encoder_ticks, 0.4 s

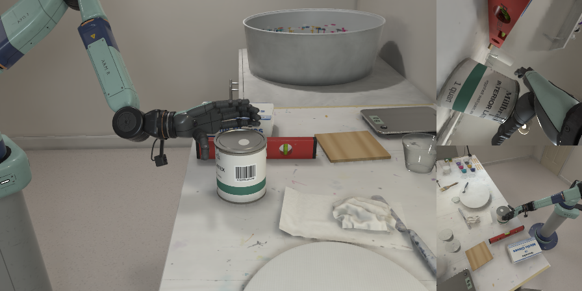R joints -73 58 -44 109 7 -65 -48, 564 390 882, 100 4 -8, -3 99 14, 96, tips 15 -33 110, 21 127 109, 4 128 110, -12 128 106, -30 123 86. Camera 1124 -149 1260, -67 59 -45, 67 74 -4
1214,2708,1546,3286,2131,1313,1506,96,15,-33,110,21,127,109,4,128,110,-12,128,106,-30,123,86

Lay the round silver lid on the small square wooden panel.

1273,2591,1633,3280,2121,1453,1690,96,15,-36,106,21,130,107,4,130,108,-12,131,104,-30,125,84
